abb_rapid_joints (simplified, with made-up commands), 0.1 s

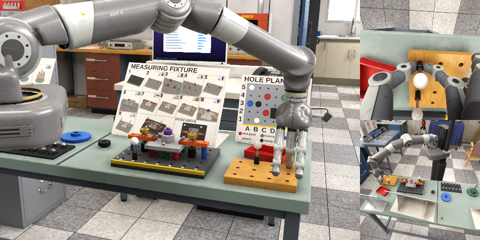R joints -23 73 -31 51 13 75 96, 783 131 26, 0 0 -100, -50 -86 0, 10, tips 0 -18 175, 30 110 169, 0 15 178, -30 108 170. Torso joints 863. Base. Camera 237 -870 440, 20 94 -26, 98 -21 1
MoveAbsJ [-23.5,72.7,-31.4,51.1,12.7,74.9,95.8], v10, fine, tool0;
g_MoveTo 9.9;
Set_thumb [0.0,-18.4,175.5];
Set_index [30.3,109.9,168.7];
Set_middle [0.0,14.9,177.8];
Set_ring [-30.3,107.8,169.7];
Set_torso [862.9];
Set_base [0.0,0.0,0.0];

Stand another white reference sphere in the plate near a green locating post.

MoveAbsJ [-23.5,72.5,-31.4,51.1,12.6,75.0,95.8], v10, fine, tool0;
g_MoveTo 0.0;
Set_thumb [0.0,-4.6,170.1];
Set_index [30.3,102.9,172.7];
Set_middle [0.0,-7.4,167.5];
Set_ring [-30.3,99.8,174.7];
